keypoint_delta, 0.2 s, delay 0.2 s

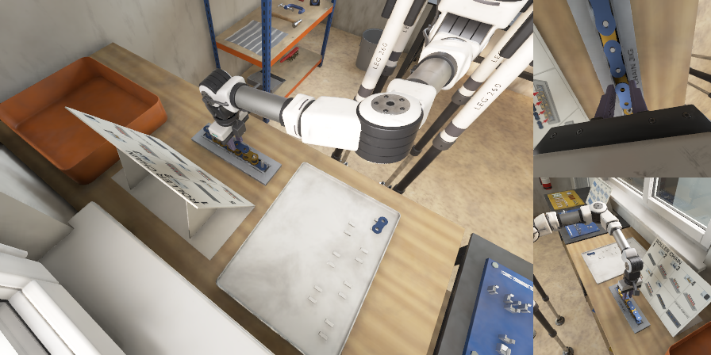R -94 603 484, 7 99 10, 58 -12 81, 25. Base. Camera 1473, 0 86 51, 100 0 0

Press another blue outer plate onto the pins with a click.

R502505504511497515483504476 B500500500
